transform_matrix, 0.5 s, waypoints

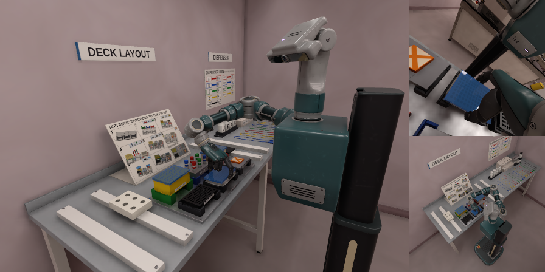R 378 -75 60, -3 -2 -100, -100 1 3, 80, tips 15 1 124, 24 96 126, 7 97 125, -10 43 56, -22 42 51. Base. Camera -23 642 489, 52 -80 -30, -84 -54 -4
matrix: -0.011 -0.999 -0.032 0.378 -1.000 0.011 -0.020 -0.075 0.021 0.032 -0.999 0.060; gripper: 0.080; thumb: 0.015 0.001 0.124; index: 0.024 0.096 0.126; middle: 0.007 0.097 0.125; ring: -0.010 0.043 0.056; little: -0.022 0.042 0.051
base: 0.000 0.000 0.000

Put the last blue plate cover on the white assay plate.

matrix: -0.010 -1.000 -0.028 0.375 -1.000 0.009 0.021 -0.079 -0.021 0.028 -0.999 0.058; gripper: 0.065; thumb: 0.016 0.024 0.124; index: 0.023 0.085 0.127; middle: 0.006 0.085 0.125; little: -0.021 0.042 0.052
